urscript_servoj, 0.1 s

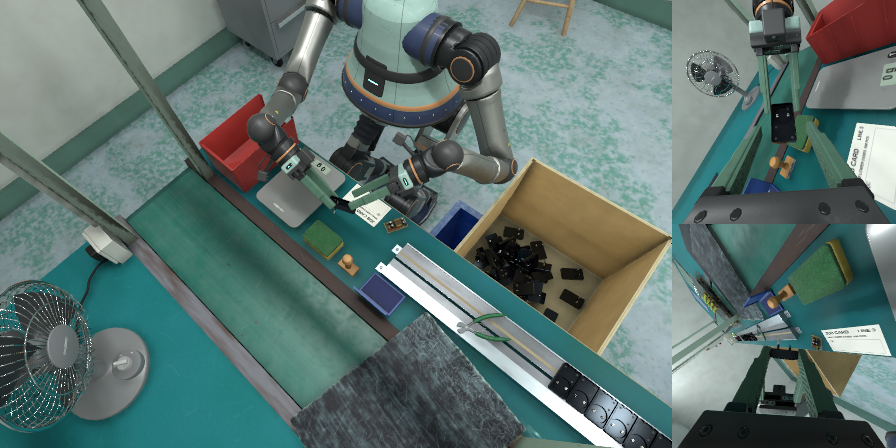R joints 60 -12 -29 65 -114 85 86, 500 172 155, -5 82 -58, -64 -47 -61, 39. L joints 7 36 12 134 -118 71 -49, 461 217 158, 76 -52 -39, -64 -47 -61, 64. Torso joints 205. Camera 789 553 964, -27 -36 -89, -68 73 -9
servoj([1.0451, -0.2120, -0.5039, 1.1297, -1.9982, 1.4865, 1.5079]) # right
rq_move(131) # right
servoj([0.1145, 0.6197, 0.2109, 2.3405, -2.0530, 1.2314, -0.8493]) # left
rq_move(50) # left
set_torso([0.205])

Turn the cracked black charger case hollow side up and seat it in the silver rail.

rq_move(162) # right
servoj([0.1348, 0.6110, 0.1751, 2.3217, -2.0792, 1.2204, -0.8478]) # left
